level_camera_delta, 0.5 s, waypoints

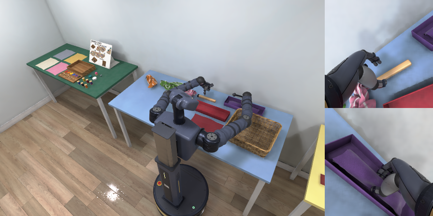R 611 1309 1339, -1 100 -3, 43 3 90, 28, tips 16 16 125, 21 61 127, 3 58 127, -12 55 122, -28 51 109. L 299 1233 1485, 0 100 0, -58 0 -81, 52, tips 15 -14 124, 23 -80 126, 6 -81 125, -10 -40 66, -21 -39 59. Base. Camera 1336, -7 69 72, 99 10 0

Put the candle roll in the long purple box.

R500500500500500500507t496495500i500502500m501503500r501502500l500502500 L500500500500500500501t500500500i500500500m500500500r500500500l500500500 B500500500
